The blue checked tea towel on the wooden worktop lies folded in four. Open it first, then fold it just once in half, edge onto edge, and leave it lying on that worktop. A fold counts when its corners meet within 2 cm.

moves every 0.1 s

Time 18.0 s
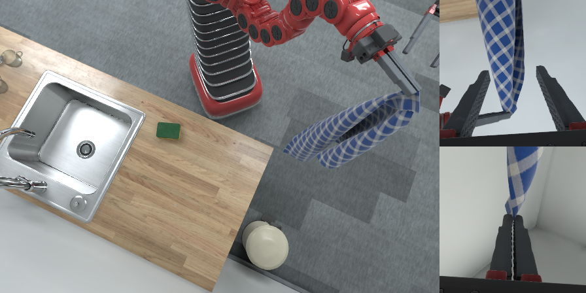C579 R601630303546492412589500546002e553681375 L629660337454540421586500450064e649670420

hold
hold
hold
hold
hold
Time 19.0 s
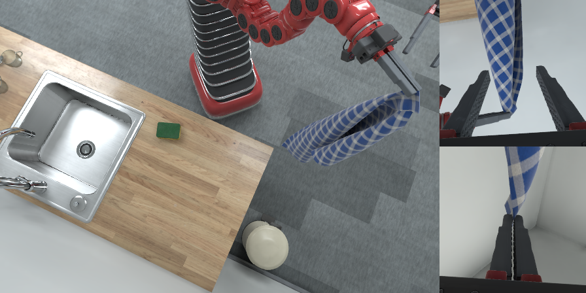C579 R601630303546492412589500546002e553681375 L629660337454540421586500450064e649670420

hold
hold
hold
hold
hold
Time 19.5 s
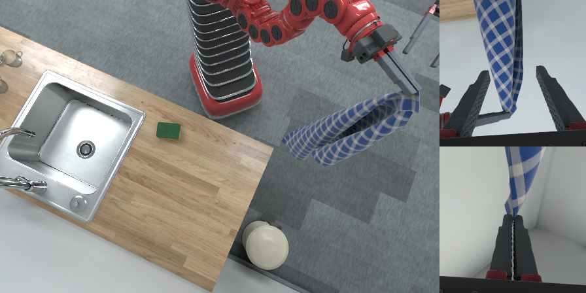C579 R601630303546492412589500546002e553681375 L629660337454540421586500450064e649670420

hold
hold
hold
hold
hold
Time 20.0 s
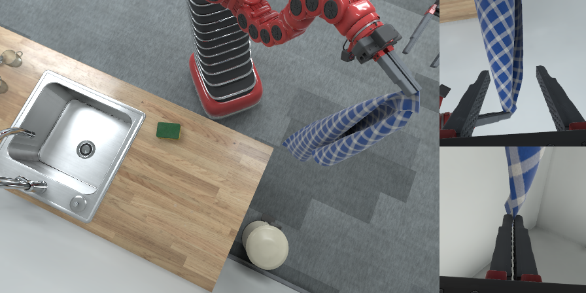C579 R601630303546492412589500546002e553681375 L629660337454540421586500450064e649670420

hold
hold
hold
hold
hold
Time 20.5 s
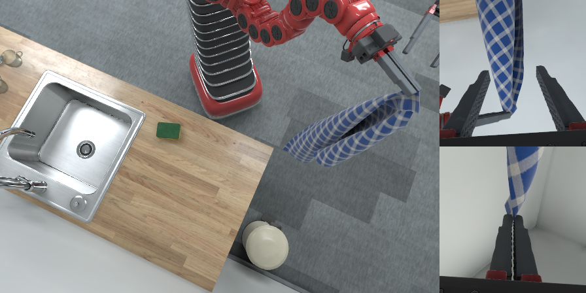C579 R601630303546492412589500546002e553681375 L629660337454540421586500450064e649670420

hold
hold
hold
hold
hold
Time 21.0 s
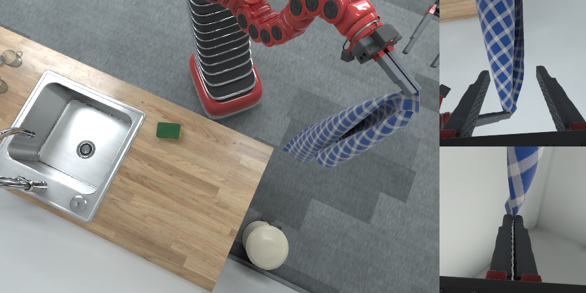C579 R601630303546492412589500546002e553681375 L629660337454540421586500450064e649670420

hold
hold
hold
hold
hold
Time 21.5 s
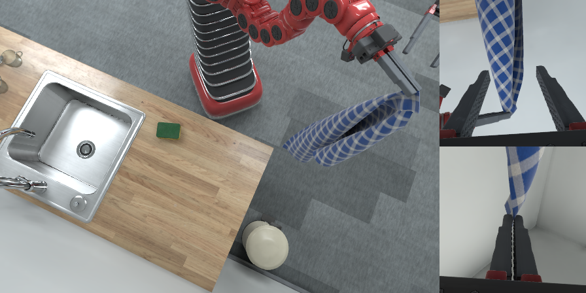C579 R601630303546492412589500546002e553681375 L629660337454540421586500450064e649670420

hold
hold
hold
hold
hold
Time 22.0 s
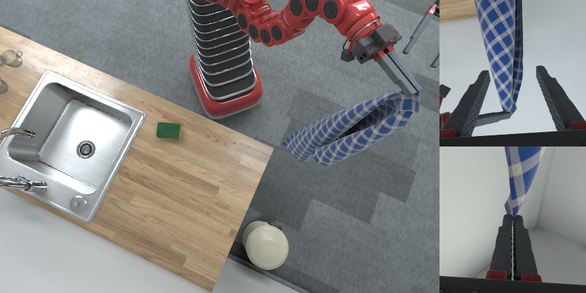C579 R601630303546492412589500546002e553681375 L629660337454540421586500450064e649670420

hold
hold
hold
hold
hold
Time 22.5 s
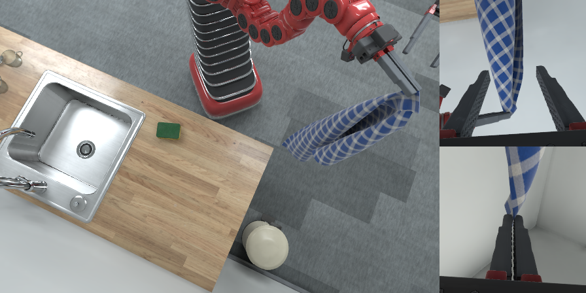C579 R601630303546492412589500546002e553681375 L629660337454540421586500450064e649670420

hold
hold
hold
hold
hold
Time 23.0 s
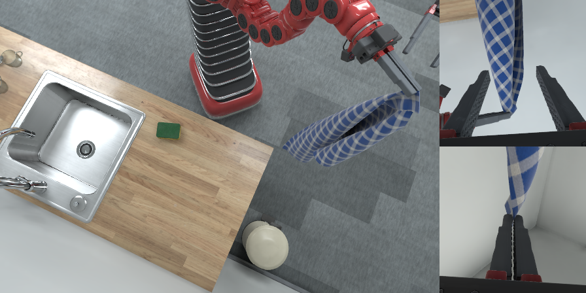C579 R601630303546492412589500546002e553681375 L629660337454540421586500450064e649670420

hold
hold
hold
hold
L495502492498500502471
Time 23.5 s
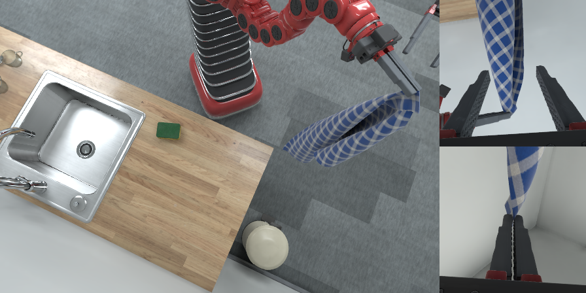C579 R601630303546492412589500546002e553681375 L629660337454540421586500450064e649670420

L493506482495501503500
L489512469492502505500
L488515461490502506500
L487517456489502507500
L486517455489502507500
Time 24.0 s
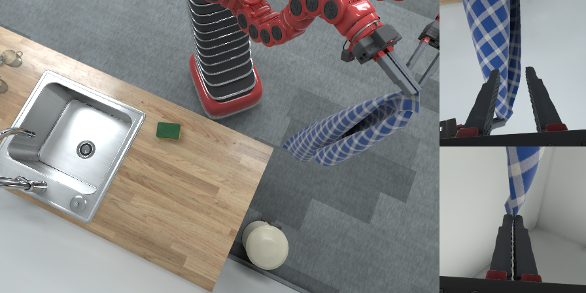C579 R601630303546492412589500546002e553681375 L625666321448526418585500447035e645681411

L486517455488502507500e485530473
L486518455488501508500
L487518456488501508500
L487516458489501507500
L489514464491501505500
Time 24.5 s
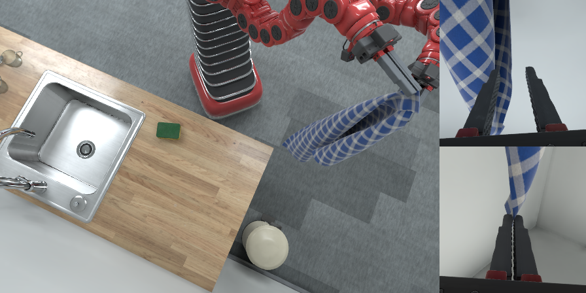C579 R601630303546492412589500546002e553681375 L620674302444506418583501444035e639693399

L492509473493500504500
L494505485
hold
R498498502 L498498500499499501500
hold
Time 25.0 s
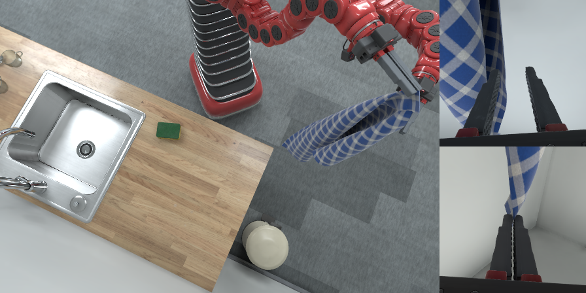C579 R601630303546492412589500546002e553681375 L619677297444500417583501444035e638696395

hold
L498499500
hold
hold
hold
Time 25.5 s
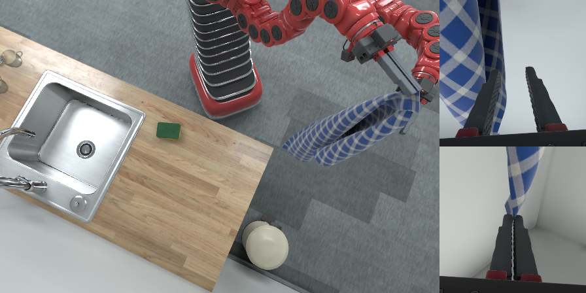C579 R601630303546492412589500546002e553681375 L619677296444500417583501444035e637696395

hold
hold
hold
L493499496
L489499491
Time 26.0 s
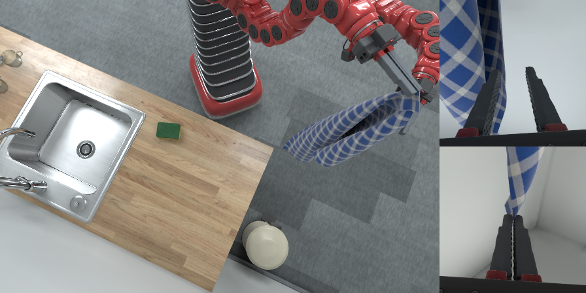C579 R601630303546492412589500546002e553681375 L618677295444500417583501444035e637696394

L485499486
L485498484
L485498483500500499500
L485498484
L486498485
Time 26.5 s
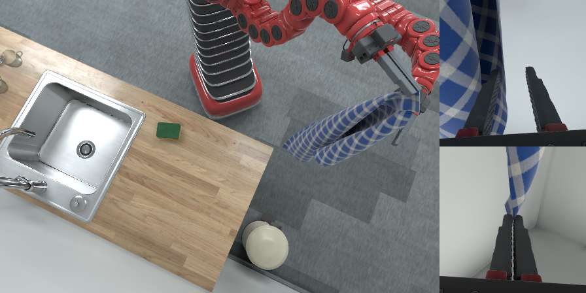C579 R601630303546492412589500546002e553681375 L612677288443500418582500443035e634693389

L487498488
L491499492
hold
hold
hold
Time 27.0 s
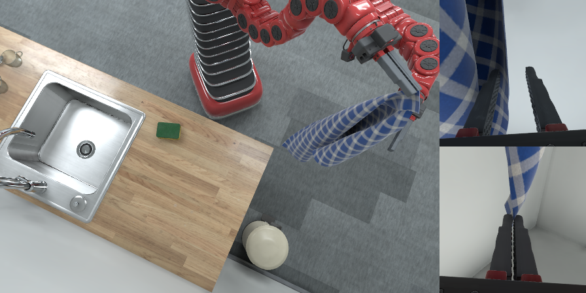C579 R601630303546492412589500546002e553681375 L610677285444500417583500444035e632692386

hold
hold
hold
hold
hold
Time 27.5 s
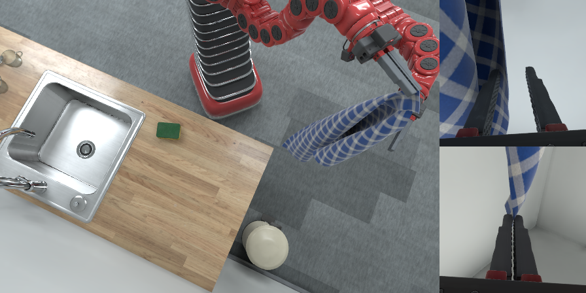C579 R601630303546492412589500546002e553681375 L610677285444500417583500444035e632692387

hold
hold
hold
hold
hold
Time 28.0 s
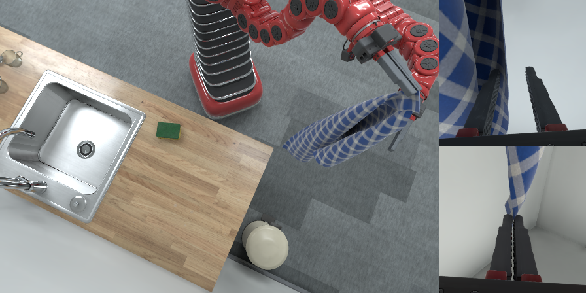C579 R601630303546492412589500546002e553681375 L610677285444500417583500444035e632692387

hold
hold
hold
L498499501500500500478
L498502501
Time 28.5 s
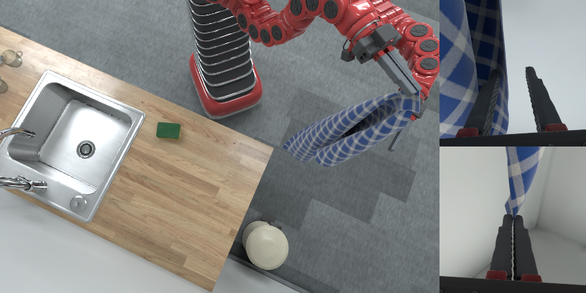C579 R601630303546492412589500546002e553681375 L610677285444500417583500444035e632692387

L498507501
L498513501e501508499
L498519501e499514499
L498525501e498517500
L498531501
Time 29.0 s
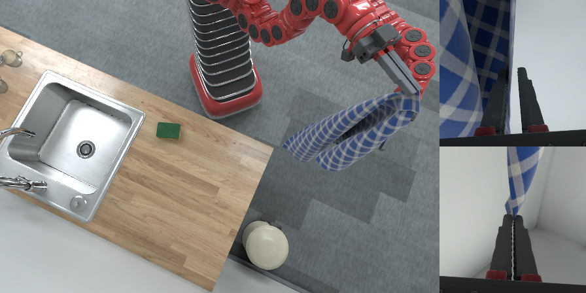C579 R601630303546492412589500546002e553681375 L610685285444500417583500444013e631697387

L498535501
L498538501
L498540501
L498540501
L499539501
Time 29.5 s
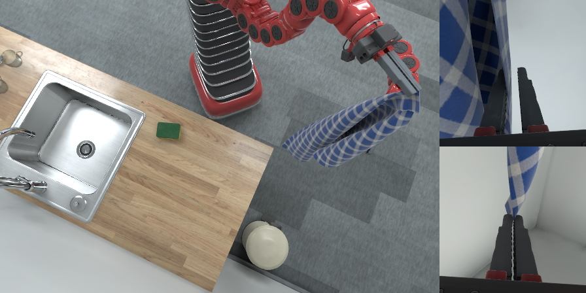C579 R601630303546492412589500546002e553681375 L610702285444500417583500444013e629710387

L498538501
L498534501
L498529501
L499523501
L499518501
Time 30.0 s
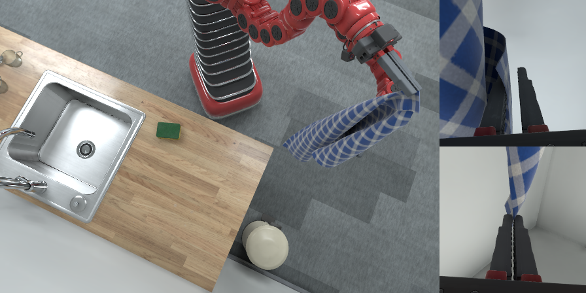C579 R601630303546492412589500546002e553681375 L610716285444500417583500444013e628719387

L498511501
hold
hold
hold
hold
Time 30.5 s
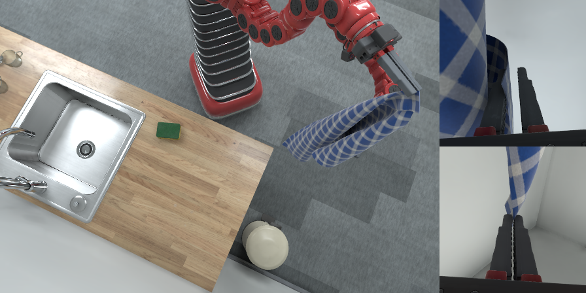C579 R601630303546492412589500546002e553681375 L610719285444500417583500444013e628720387

hold
hold
hold
L502498507
L505498513
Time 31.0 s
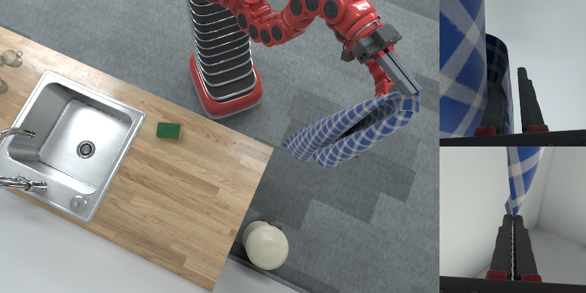C579 R601630303546492412589500546002e553681375 L610719285444500417583500444013e628720387

L508498518
L507499518
L504498513
hold
hold
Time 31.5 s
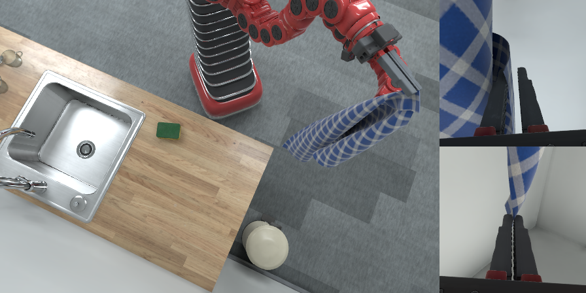C579 R601630303546492412589500546002e553681375 L614719291444500417583500444013e628724392

hold
hold
hold
hold
hold
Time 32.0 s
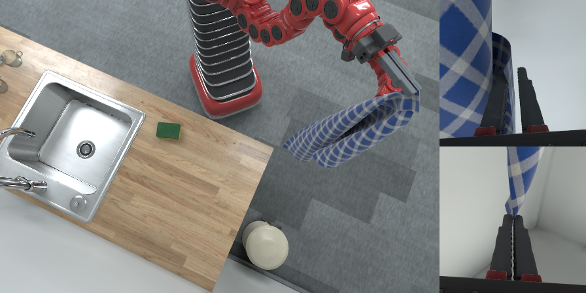C579 R601630303546492412589500546002e553681375 L614719291444500417583500444013e629724392

hold
hold
hold
hold
hold
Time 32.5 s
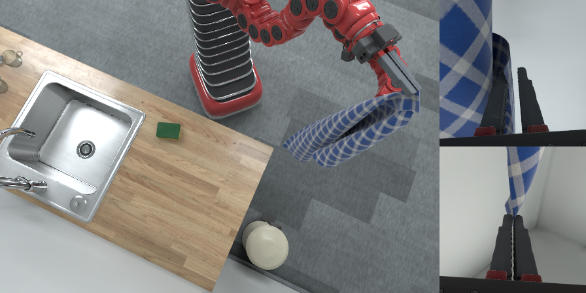C579 R601630303546492412589500546002e553681375 L614719291444500417583500444013e629724392

hold
hold
hold
hold
hold
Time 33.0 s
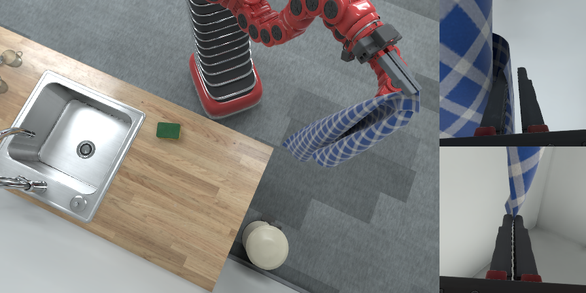C579 R601630303546492412589500546002e553681375 L614719291444500417583500444013e629724392

L498498501500500500487
hold
hold
hold
hold
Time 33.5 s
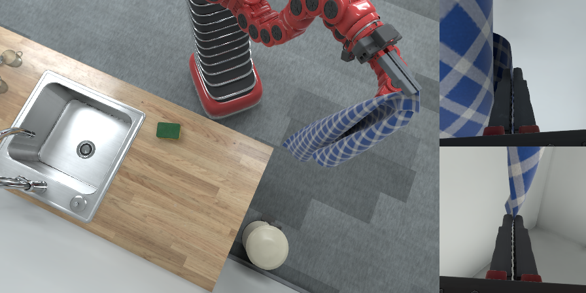C579 R601630303546492412589500546002e553681375 L614719291444500417583500444002e628724392

hold
hold
hold
hold
R495498495499501499500 L499497502
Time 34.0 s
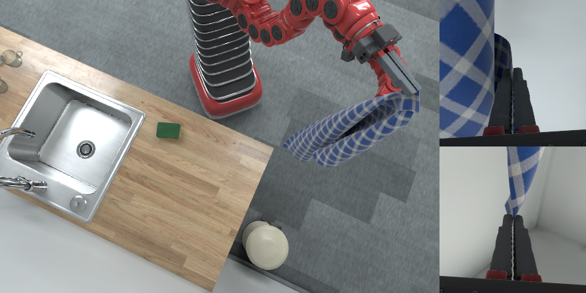C579 R601630303546492412589500546002e553681375 L614719291444500417583500444002e628724392

R492498489499502499500 L500496504499500500500
R488497481499503499500 L500493506
R485496476498503499500 L500491507499499501500
R481495470498504499500 L499488508498499501500
R477495465497504499500 L497484509498499501500
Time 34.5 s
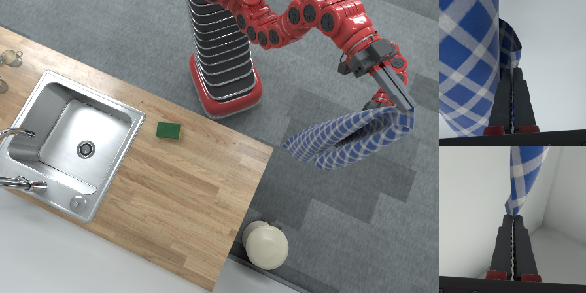C579 R596629293542490410591500542002e551681371 L614716293445499417583500445002e628725393

R472493460497505499500 L494479511498499501500
R467494455497506499500 L491473512498499501500
R462493452497506499500 L487466512497498501500
R458492451496506499500e484491478 L482461512497499502500
R455493451496507499500e483491480 L477456511497499502500
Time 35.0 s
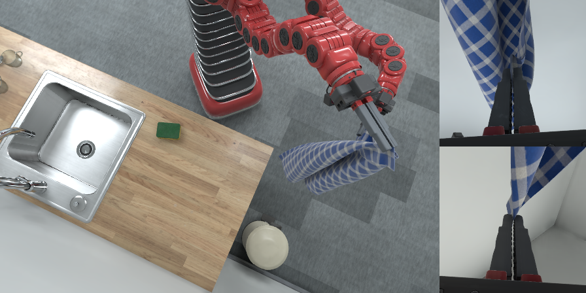C579 R582627272534485407594501535002e545678362 L610703298447495415585500447002e623727395

R453493452496507499500 L473452510497499502500
R451493453496507498500 L469449508496498501500
R450493455496507498500 L465448506497498502500
R449494457496507499500 L462446504497499502500e471480485
R448493460496507499500 L461444503497499502500e469476483
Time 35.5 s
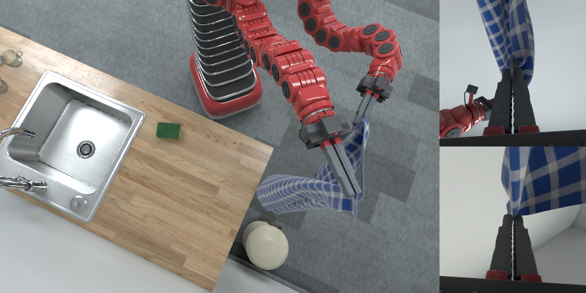C579 R561625251524480405597501525002e537674353 L596681301449491414586501449002e612722391

R448493463496506499500 L459445501497499501500
R449494466497505499500 L458445500497498501500
R450494468497505499500 L456447498
R452493470497505499500 L456448497498498501500
R452495472497505499500 L455450496498499501500
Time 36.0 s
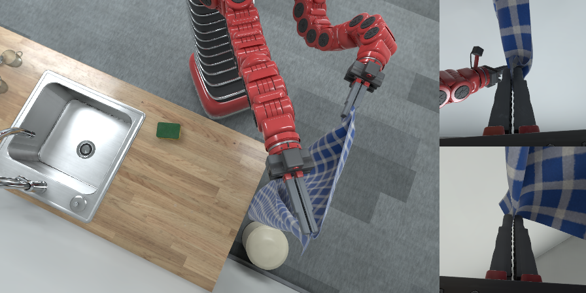C579 R542623237517476405598501518002e526669343 L580661300451488414587500451002e599710383

R453494474497505499500 L455450496497499501500
R453496475498505500500 L455451495497499501500
R455495477498505499500 L456452494498498501500
R457494480498504499500 L458455494498498501500
R462495482498504499500 L461460495498498501500
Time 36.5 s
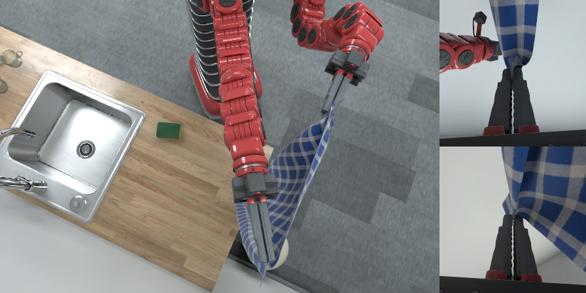C579 R521621225510472405599500510002e514666335 L559639296453486413588500452002e585695375

R465496485 L466465495
R471496488498503500500 L470470495498499501500
R475498490499503500500 L476476496
R481499491 L480481498499499501500
R485498493 L486486499
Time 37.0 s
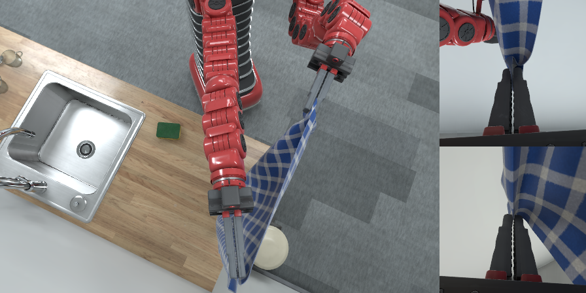C579 R510621220507470405600500507002e505663331 L547628293454484413588500453002e576685371

R489497496 L491488500
R492497498499501500500 L496492501
hold
hold
hold
